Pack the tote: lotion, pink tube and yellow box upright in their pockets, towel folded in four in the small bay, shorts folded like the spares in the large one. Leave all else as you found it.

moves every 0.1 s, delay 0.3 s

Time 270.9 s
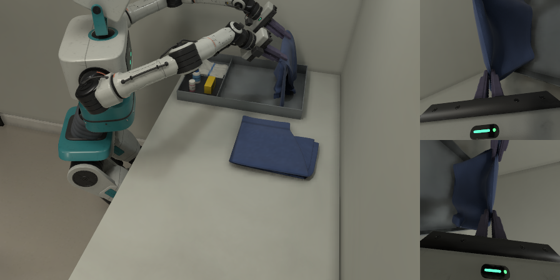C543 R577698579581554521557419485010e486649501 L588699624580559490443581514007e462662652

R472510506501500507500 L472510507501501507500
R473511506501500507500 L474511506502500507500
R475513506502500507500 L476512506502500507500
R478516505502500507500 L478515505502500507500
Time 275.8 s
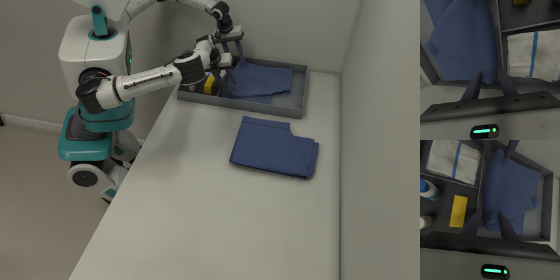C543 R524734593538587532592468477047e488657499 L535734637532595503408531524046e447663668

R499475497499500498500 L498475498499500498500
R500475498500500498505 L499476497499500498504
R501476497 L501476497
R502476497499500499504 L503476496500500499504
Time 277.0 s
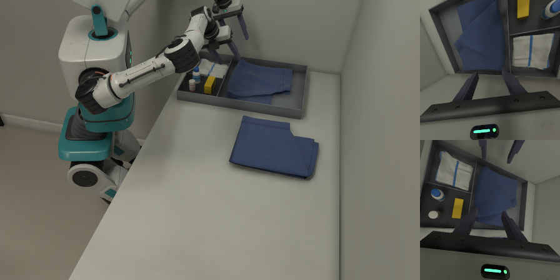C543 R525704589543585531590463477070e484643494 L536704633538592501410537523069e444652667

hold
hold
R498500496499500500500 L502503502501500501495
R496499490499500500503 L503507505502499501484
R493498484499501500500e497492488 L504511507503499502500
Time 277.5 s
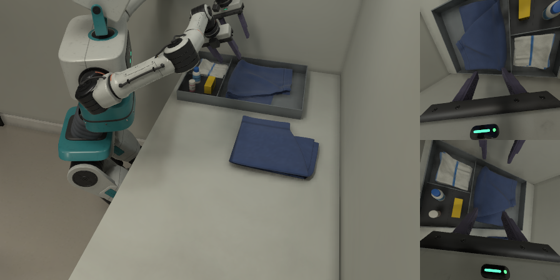C543 R525702589543585531590463477070e484642493 L536703633539592501410537523069e444651666

R491498480498501500506e496491485 L505514508504499503475
R488498475497501501500e496492481 L505518510505499503500
R486498471497501501503 L506520511506498503490
R485497470497501501500 L506520511507498504500
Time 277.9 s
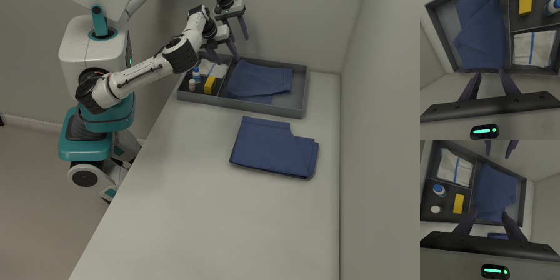C543 R523702584544585529590462477076e483640490 L538706635536593505409534523043e446652665

R485497470497501501503 L504521510507498504493
R485498470497501501500 L504522509507499503500
R486498470497501501503 L503523509507499503496
R486498469497501502500 L503522507506499503500
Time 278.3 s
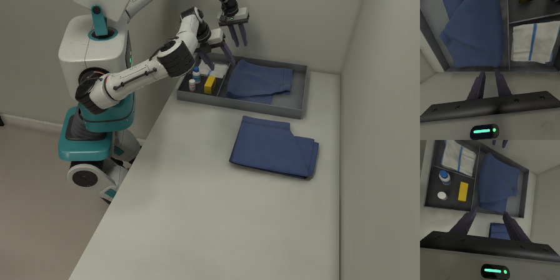C543 R516700571543586525590462477082e481637481 L540715640531594515407527524021e451653662

R486497469497501502500 L502522506504499503500
R485497469497501501500 L501522505503499503500e508505493
R485498471497501501504 L501523504503499503497
R488498474497501501500e489495482 L501520503503500502500
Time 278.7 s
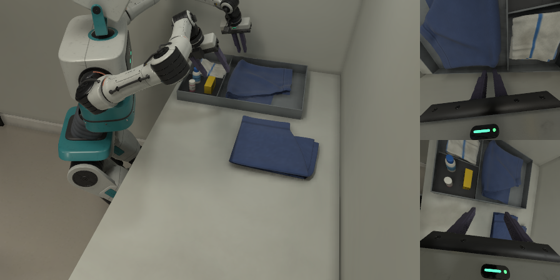C543 R510699558542588522590462477085e478635470 L542725643526594524405520525017e455656658

R490498479497501501500 L500517503503500501500
R492499485 L500512501502500501500
R495500490 L500508500
R498500495
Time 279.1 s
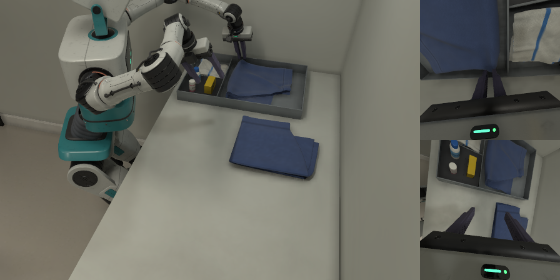C543 R504698546542589518590462478089e473634460 L542734645522593528404515524014e459659655

hold
hold
R500500500
L500500500
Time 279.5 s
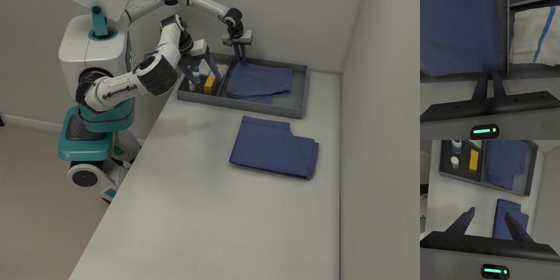C543 R502698542542589517590462478089e471634456 L542737645521593530404514525014e460661654

L500502500
L500505500
L499506500
L499506500
L499506500
L499506500
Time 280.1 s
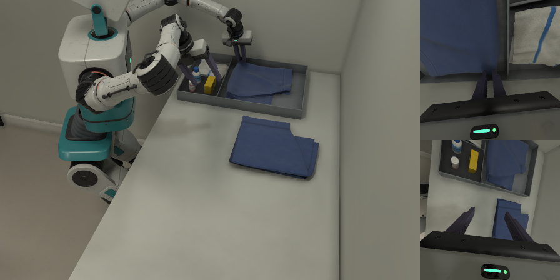C543 R502698542542589516590462478089e471634456 L542738645521593529404514525014e460661654

L499505500
L499505500
L499506501
L499506501
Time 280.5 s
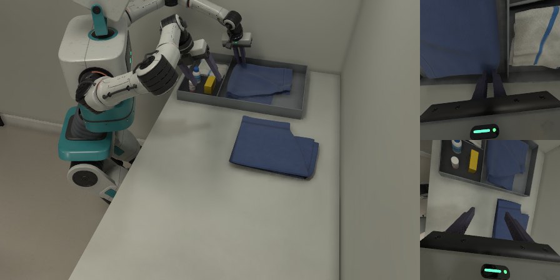C543 R502698542542589516590462478089e471634456 L541741645521593530404514525014e460662655

L499506500
L499506500
L499506500
L500506500500499500500
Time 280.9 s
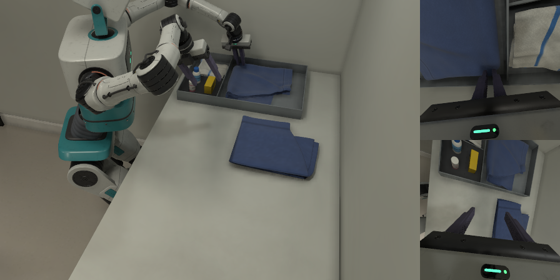C543 R502698542542589516590462478089e471634456 L541743646521593529404514525014e460663655

L499506500
L499507500
L499508501
hold
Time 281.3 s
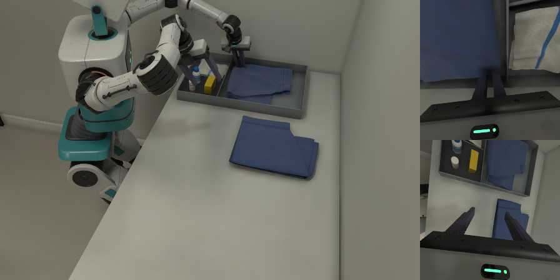C543 R502698542542589517590462478089e471634456 L541745646521593530404514524014e460664655

hold
L500499500
L500493499500500500503
L499486498499501499500
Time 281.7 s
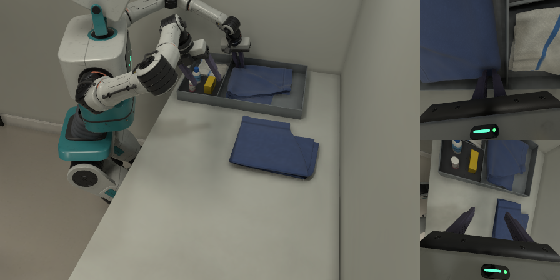C543 R502698542542589517590462478089e471634456 L541746646521593530404514524014e460665655

L499478497499501499508
L499471495498500498500
L499468493498500497509
L498467492497501497500
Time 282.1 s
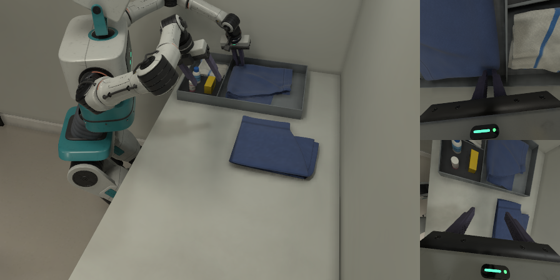C543 R502698542541589516590462478089e471634456 L540742645522593529404515525019e459663656

L497468491496501496516
L496468489496500496500e489486506
L495469487496500496520e490485504
L494469485496501496500
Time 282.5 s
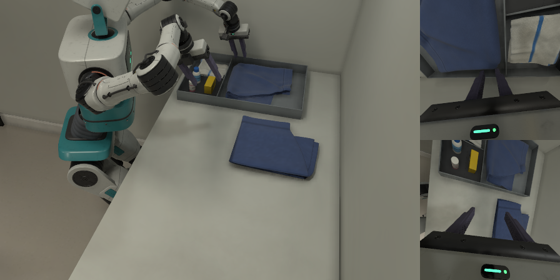C543 R502698542542589517590462478089e471634456 L540728642527593525405521525041e456658658

L493471484496501496515
L494475485497501496500
L495480488498500497508
L496485490498500498500
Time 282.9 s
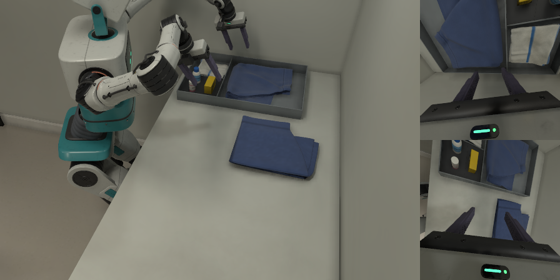C543 R502698542542589517590462478089e471634456 L537714636533592519407528524077e451652661

L497490493
L499495497499500499500
hold
L500500500
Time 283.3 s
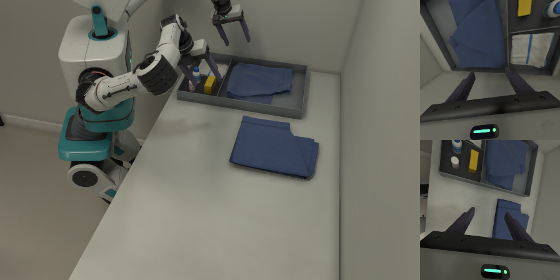C543 R502698542542589517590462478089e471634456 L535706631537591516409533523090e448649662

hold
B499500500
B493500500
B482500500
B469500500
B457500500
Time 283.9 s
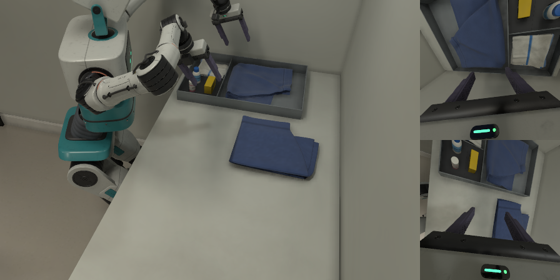C543 R502698542542589516590462478089e471634456 L534705630538591515409534523090e447648663

B448500500
B441500500
B438500500
B437500500
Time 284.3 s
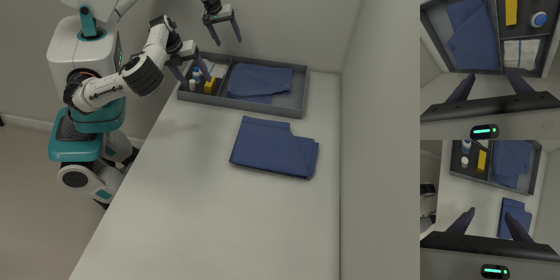C543 R490698541541590516590463478089e459634454 L523706629538591515409534523090e435649661

B440500500
B445500500
B452500500
B462500500
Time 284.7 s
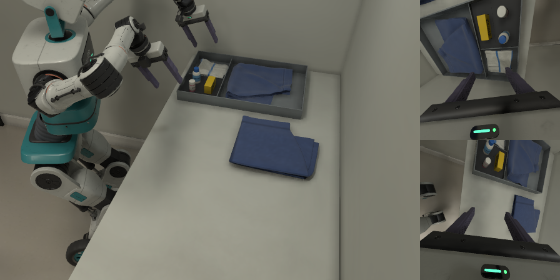C543 R463698537542589516590462478089e432634451 L496705626538591515409534523090e408648658

B474500500
B487500500
hold
hold
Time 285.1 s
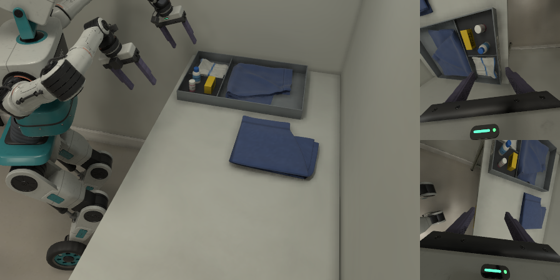C543 R441698535542589517590462478089e411634449 L474705623538591515409534523090e387649655

hold
hold
hold
hold
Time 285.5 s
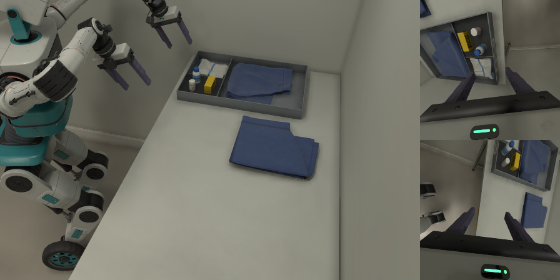C543 R439698535542589516590462478089e407634448 L471705623538591515409534523090e384649655

hold
hold
hold
hold
